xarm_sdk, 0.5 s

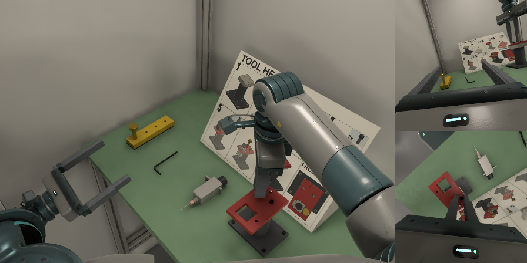R 536 -275 150, -1 0 -100, 83 55 -1, 17. L 421 87 99, 93 -28 23, -27 -96 -10, 128. Base. Camera 58 -460 788, 58 44 -69, 60 -80 0
right.set_servo_cartesian([535.5, -275.0, 149.8, -179.6, -0.2, 123.4])
right.set_gripper_position(111)
left.set_servo_cartesian([421.2, 86.6, 98.7, -22.5, -75.4, -173.7])
left.set_gripper_position(850)
base.move(0.0, 0.0, 0.0)

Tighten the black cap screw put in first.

right.set_servo_cartesian([536.2, -274.2, 150.1, -180.0, -0.6, 197.7])
left.set_servo_cartesian([421.4, 86.5, 98.6, -22.1, -75.5, -174.0])
